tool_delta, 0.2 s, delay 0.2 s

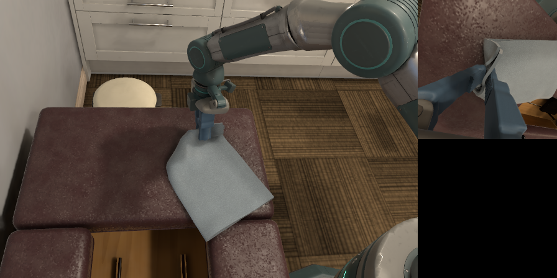R 71 747 595, 5 99 -16, 29 -17 -94, 5. Camera 786, 9 79 61, 99 -11 0

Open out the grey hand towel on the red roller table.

R556459499500496520495
